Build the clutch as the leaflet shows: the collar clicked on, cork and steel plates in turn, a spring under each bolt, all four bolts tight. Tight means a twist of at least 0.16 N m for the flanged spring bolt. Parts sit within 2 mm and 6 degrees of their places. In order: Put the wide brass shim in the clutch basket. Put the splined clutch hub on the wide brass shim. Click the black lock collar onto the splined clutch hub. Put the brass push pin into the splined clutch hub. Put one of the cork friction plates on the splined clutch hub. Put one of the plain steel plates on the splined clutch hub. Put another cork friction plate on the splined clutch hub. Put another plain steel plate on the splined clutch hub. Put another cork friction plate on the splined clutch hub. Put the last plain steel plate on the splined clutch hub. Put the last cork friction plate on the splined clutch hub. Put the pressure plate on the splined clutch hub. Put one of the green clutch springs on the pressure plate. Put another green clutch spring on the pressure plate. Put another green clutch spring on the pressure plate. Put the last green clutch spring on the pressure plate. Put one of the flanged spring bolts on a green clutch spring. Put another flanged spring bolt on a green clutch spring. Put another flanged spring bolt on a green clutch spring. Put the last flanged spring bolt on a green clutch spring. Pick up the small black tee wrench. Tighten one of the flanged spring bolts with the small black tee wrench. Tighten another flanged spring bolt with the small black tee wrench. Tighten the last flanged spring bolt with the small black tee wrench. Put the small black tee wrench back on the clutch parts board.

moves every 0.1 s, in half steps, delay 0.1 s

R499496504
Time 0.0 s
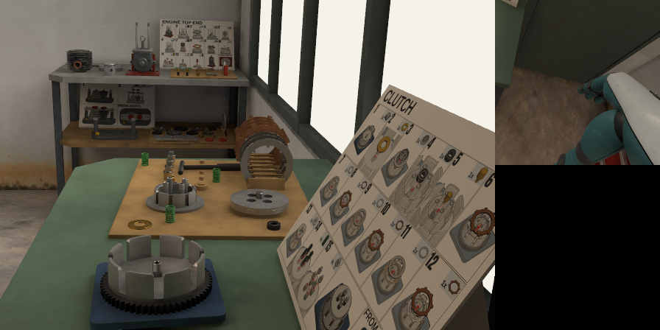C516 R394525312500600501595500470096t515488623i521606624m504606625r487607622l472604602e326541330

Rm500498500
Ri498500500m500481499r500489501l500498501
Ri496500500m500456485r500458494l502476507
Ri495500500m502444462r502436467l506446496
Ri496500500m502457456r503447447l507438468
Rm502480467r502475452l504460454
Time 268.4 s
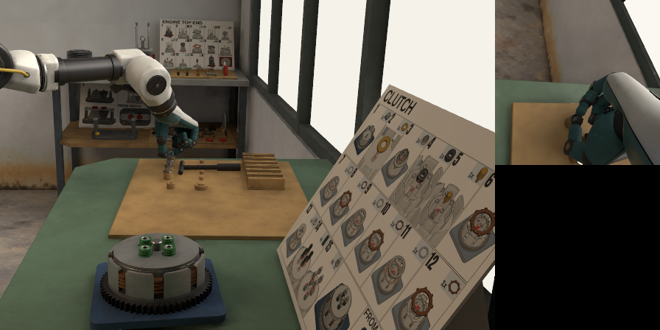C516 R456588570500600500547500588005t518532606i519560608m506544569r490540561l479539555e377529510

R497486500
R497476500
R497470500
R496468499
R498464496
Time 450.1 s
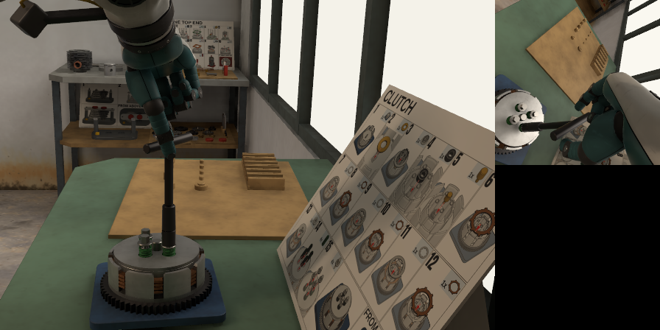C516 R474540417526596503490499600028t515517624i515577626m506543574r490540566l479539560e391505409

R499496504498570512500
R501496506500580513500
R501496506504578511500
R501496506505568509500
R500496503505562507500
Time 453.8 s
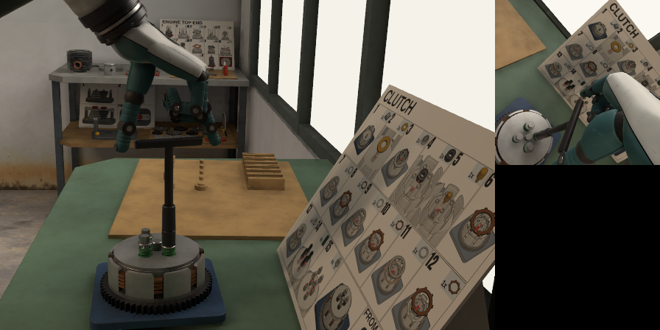C516 R475539417500600500591500541063t515494625i515600625m506543574r490540566l479539560e380518413

Rt500503500i500496500
Rt500503500i500496500
Rt500504500i500495500
Ri500495500
Ri500496500
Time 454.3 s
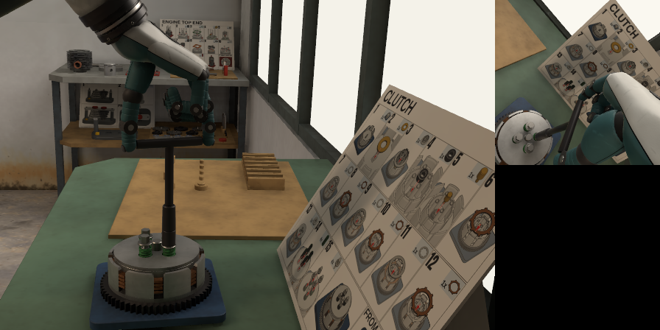C516 R475539417500600500591500541053t516500625i515592625m506543574r490540566l479539560e380518413

hold
Rt500509501i501491501m500500498r500500498l500500498
Rt500516501i501485501m500500497r500500497
Rt500517501i501485501m500500497l501500497
Rt500517500i500484500m500500497r500500497
Rm500500497r500500497l501501498
Rt501516500m500500497l501500498
Ri501484500m500500497r500500497l500500498
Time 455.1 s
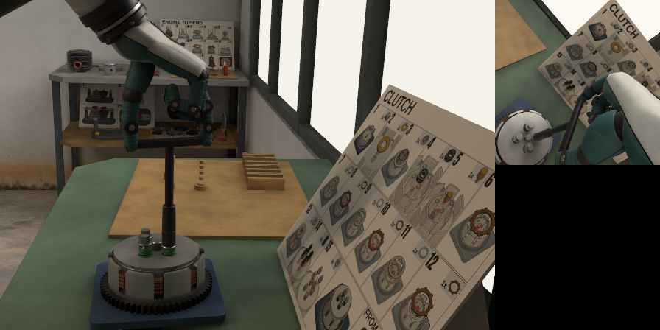C516 R475539417500600500591500541051t515501625i515591626m506544568r490540561l479540555e380518413

hold
Rm500500497r500501497l500500498
R497488500
R497480500m500500497r500501498l500501498
R498472503
R498472503
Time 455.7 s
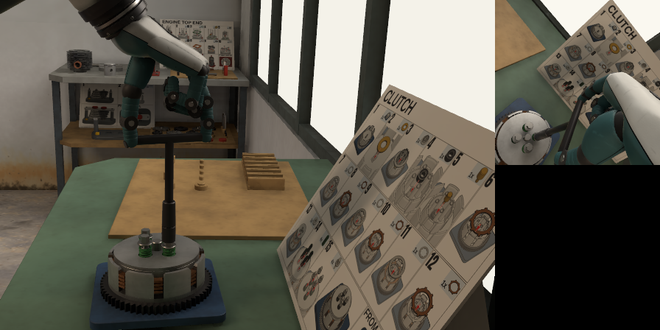C516 R475536417500600500591500541051t515501625i515591626m506544564r490541557l479540552e380517412

R499476504498500503500m500501498r499501499l500501499
R501484508495498509500
R504492511493498515500
R504498511491498518500r500501499
R503500512491496518500
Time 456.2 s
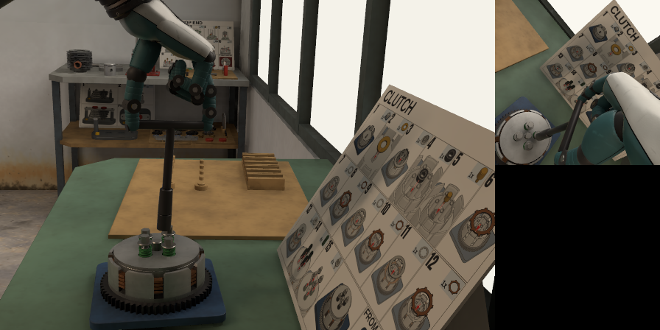C516 R476534418491600496591510541052t515501625i515591626m506545562r490542556l478541551e387514417

R503500512491496518500
R503498510492498517500
R501498508493498512500
R499498507495498509500
R498498506495498506500
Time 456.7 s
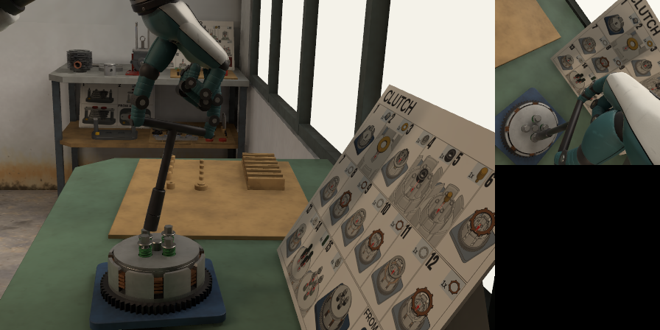C516 R476535420478597490587524543052t515501625i515591626m506545562r490543556l478541551e393509424

hold
hold
hold
hold
R499498502501502498500
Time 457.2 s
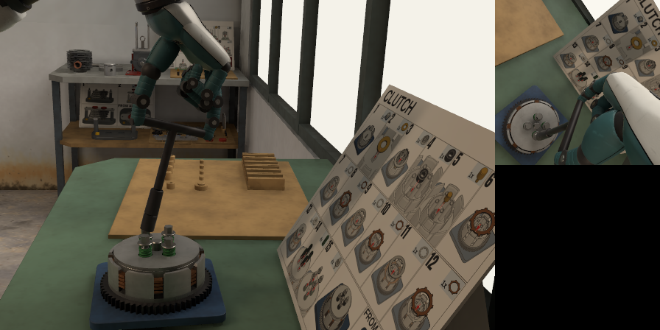C516 R476535420477597488587526543052t515501625i515591626m506545562r490543556l478541551e394508425

R499500502501504498500
R497502500501504498500
R497502500
R497500500500502497500
R496498502
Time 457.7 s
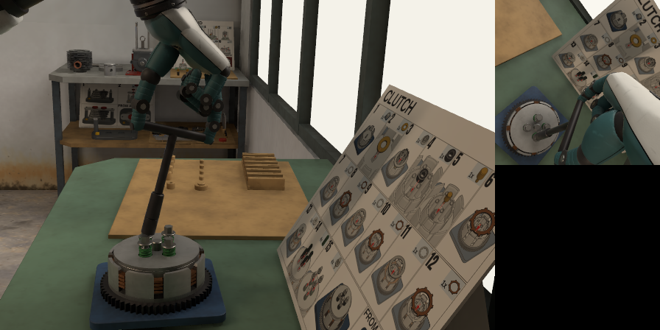C516 R477536420478597490588524541052t515501625i515591626m506545562r490543556l478541551e393509424

R496500502
R498500503
R499502502
R499500502
R498496503
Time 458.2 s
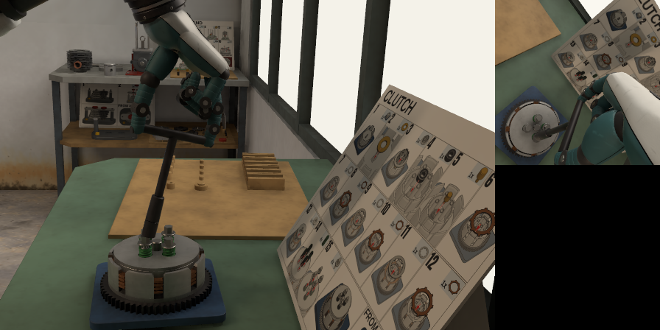C516 R477537420479597490588524540052t515501625i515590626m506545562r490543556l478541551e393510424

R496494502
hold
hold
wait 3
R494496501
R493496499t499517500
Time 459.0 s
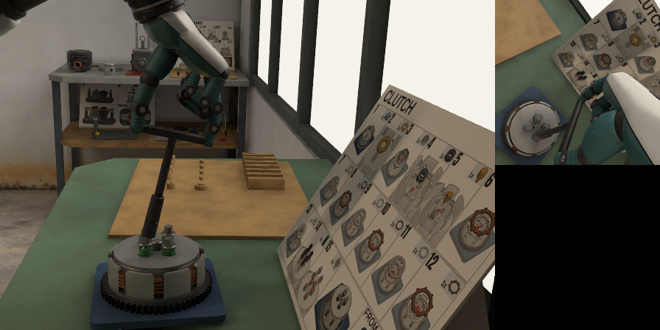C516 R476537420479597490588524541052t515501625i515591626m506545562r490543556l478541551e392510424

R491496498
R490496497
R491496498
R493494499
R490494500502500497500t501516500
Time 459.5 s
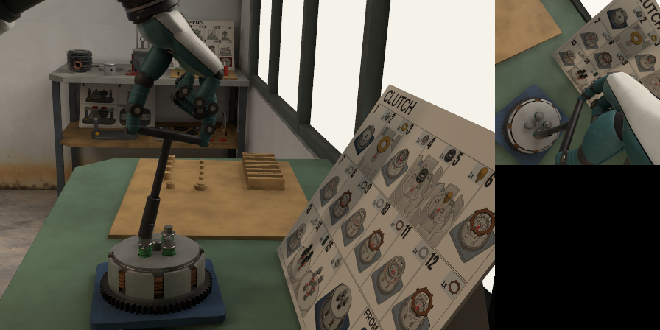C516 R475537419479597490588523541051t514502625i515591625m506545562r490543556l478541551e391511423

R488494498502500494500
R487494497502500494500
R487494497503500492500
R485496496505500491500
R487494494505500491500
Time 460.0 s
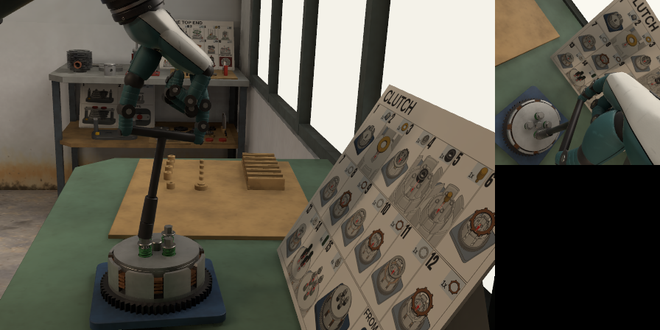C516 R473537418486599493590516541051t515502625i515591625m506545562r490543556l478541551e386515419

R485494496505500491500
R485494496505500491500
R484494498505500491500
R485494496505500491500
R485494496503500492500
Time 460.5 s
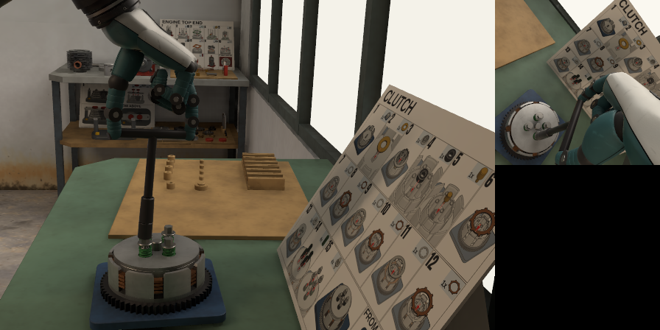C516 R470536417494600497591506542051t515502625i515591625m506545562r490543556l478541551e379518412

R487494497503500492500
R488496498502500494500t502515500
R490500500502500494500
R493504499502500494500
R493506499
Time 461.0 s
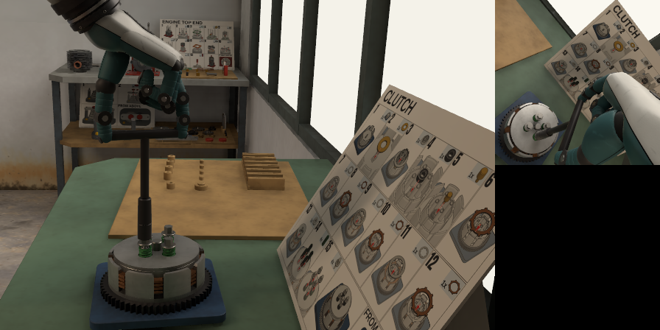C516 R468537416501600499591500542051t516502624i515591625m506545562r490543556l478541551e374520408

R494504501501500498500
R496500502501500498500
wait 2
Rt500515501
R499500502t500507501i501493501
Rt500499500i500501500
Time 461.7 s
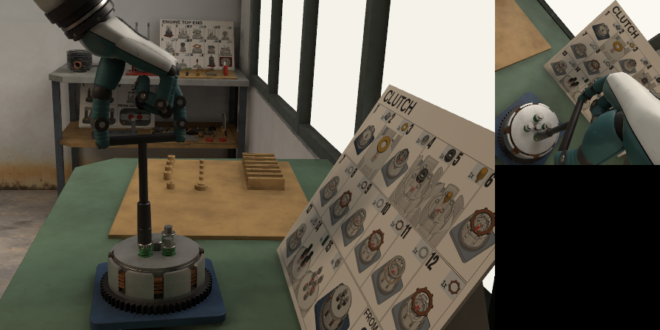C516 R467538416502600500591498542052t516501625i515591625m506545562r490543556l478541551e372521407

R498500503498500499500t500498500i500503500
R498500503494496498500t501496500i500504500
R496500505487476494500t500490499i500510499m500499503r500499502l500499502
R498500506481450492500m500499506r500499504l501497503
R496500505483420489500t499495499r500497505l501498505
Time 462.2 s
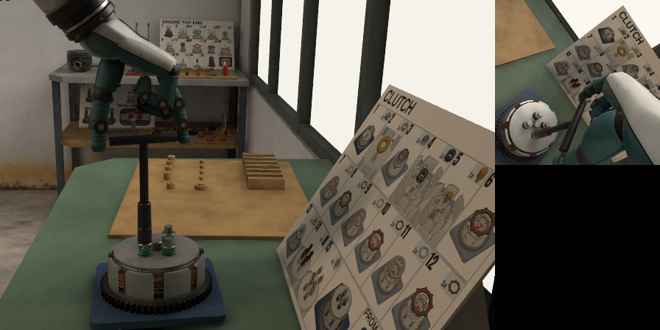C516 R467539416506600493582500557066t516492624i515602625m506544565r490542558l478540553e373521407

R496498502489406488500t499499500i500501500m500500506r500499506l500499503
R496494499493434492500m500500506l500500502
R497494500498474496500m500500505r500500504l500500502
Rl501499502
Rm500500502r500500502l501500502
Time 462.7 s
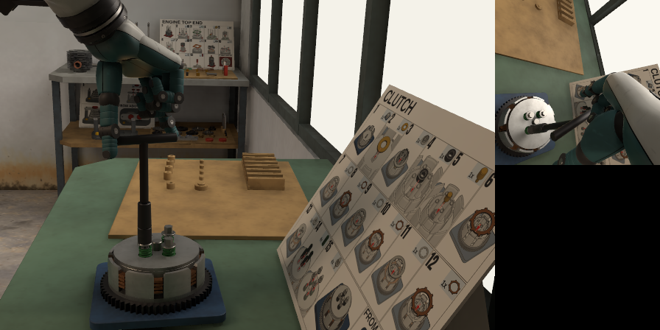C516 R467539416515598491549500587067t515491624i515603625m506543573r490540565l478539557e376516403

R498496503500500500500m500500501l501500502
Rr500500501
hold
R496496502500496500500t500513501i500488501
R496496502498486499500
R496496502500482497500t500512500i500488500
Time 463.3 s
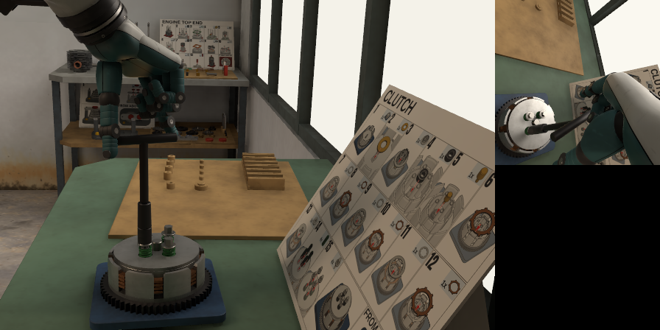C516 R467539416515598492547500588058t515497625i515596626m506543574r490540566l479539559e377516403

R499496502500488497500t500508499i500491499
R499494502500498500500t500509500i500490500
R499494502499506502500t500512500i500488500
R498496503502534504500t500505500i500496500
R500498503507574508500t501520497i502481497m500500498r500500498l500501499
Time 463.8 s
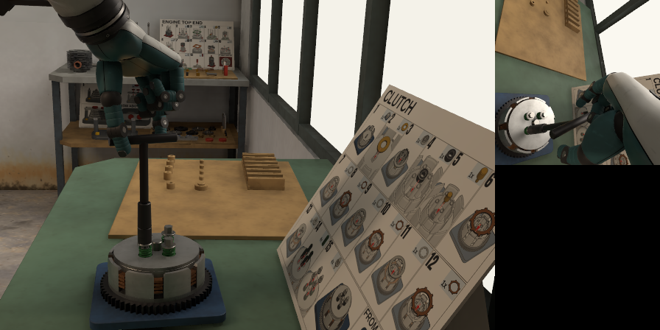C516 R467538416516598492545500589033t515513625i515579626m506543574r490540566l479539559e376516403

R500496503511604512500t500502500i500496500m500501500r499500500l500500501
R502496501514616511500t500502500m500500501r500500501l500500501
R502496501515616507500i499506501m500500501r500500501l500500501
R500496500516616502500
R498496499517616501500
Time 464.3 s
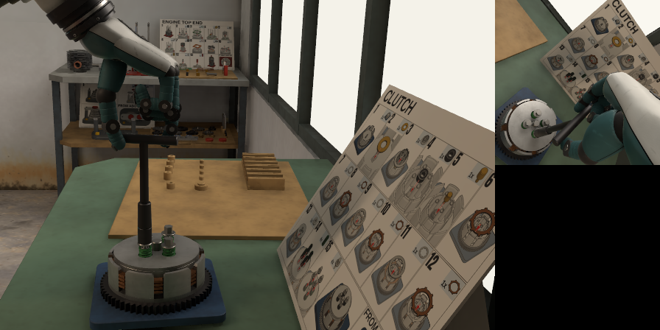C516 R467539416501600497598500518026t515518624i515575625m506544574r490540566l479539560e372525417

R497496498517618498500
R496496499515618494500
R494498501513616490500i500499500
R495498503510616487500
R495496503508618486500
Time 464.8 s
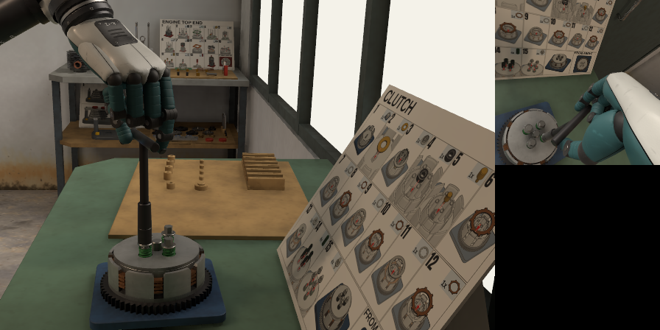C516 R467539416510599509566500425026t515518624i515575625m506544574r490540566l479539560e375526437

R493498505505618484500
R493498505501618483500
R495496506498592486500t500501500
R496494505498548493500
hold
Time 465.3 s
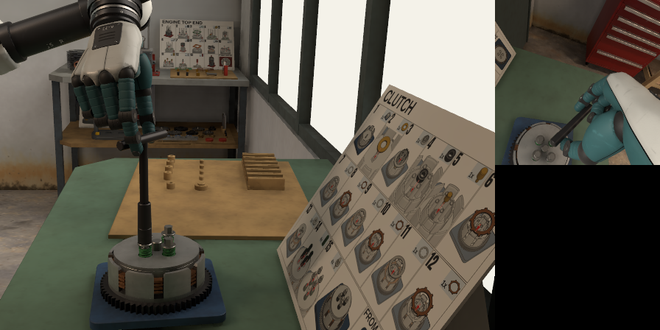C516 R467539416526596495480500402026t515518624i515575625m506544574r490540566l479539560e384519447

hold
Ri499499500
R499496502500492500500t500498500i499501500
R500492500501456506500i499502500
R501488498500414513500i500502500
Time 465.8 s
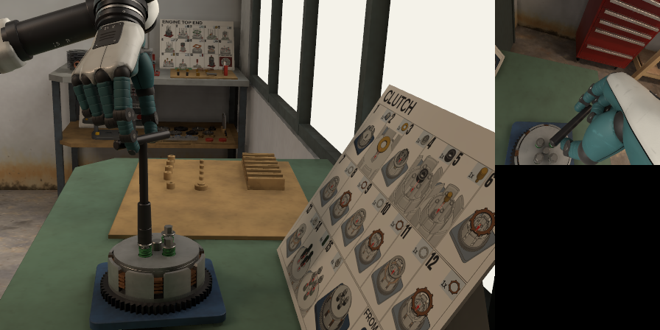C516 R467538416526596495483500401026t515518624i515575625m506543574r490540566l479539560e382520446

R501482496496388518500
R500478497493380518500
R502478501490376515500
R503480502487374513500
R502484504483376509500
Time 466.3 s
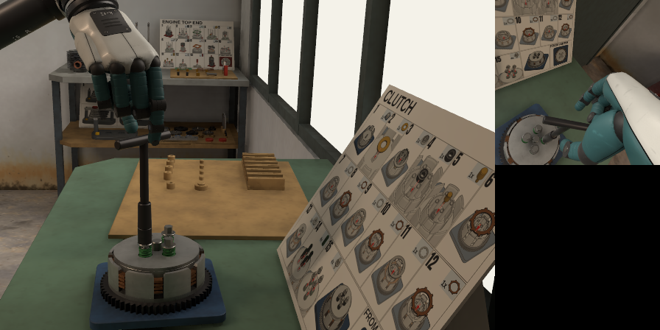C516 R467535416507599508575500433028t515517624i515577625m506543574r490540566l479539560e375526431

R501486506481376505500
R498492506480374502500
R496494505481376498500
R493496505482378493500
R495496503485380490500
